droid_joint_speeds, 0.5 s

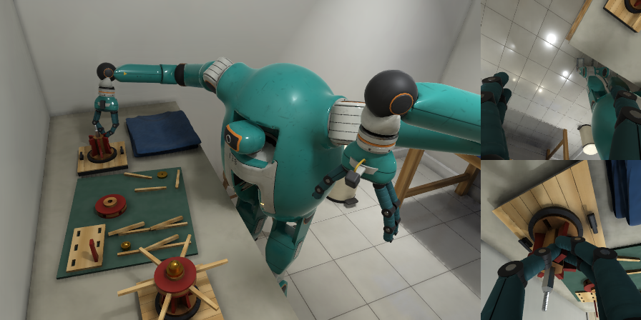R joints -27 65 43 94 -93 86 31, 245 -633 109, 30 15 -94, -63 78 -7, 0, tips 0 -9 145, 12 1 144, -12 9 146. L joints 117 110 -80 125 -58 105 -48, 271 368 367, 0 0 -100, 0 -100 0, 126, tips 0 75 145, 12 -74 147, -12 -74 147. Torso joints 487. Base. Camera 769 502 792, -63 -53 -57, -66 75 4

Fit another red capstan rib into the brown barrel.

[0.00, 0.00, 0.00, 0.00, 0.00, 0.00, 0.00, 0.90, 0.000, -0.014, 0.000, 0.000, 0.023, 0.004, 0.000, 0.011, 0.001, 0.00, 0.00, 0.00, 0.00, 0.00, 0.00, 0.00, 0.00, 0.000, 0.000, 0.000, 0.000, 0.000, 0.000, 0.000, 0.000, 0.000, 0.000, 0.000, 0.000, 0.000]
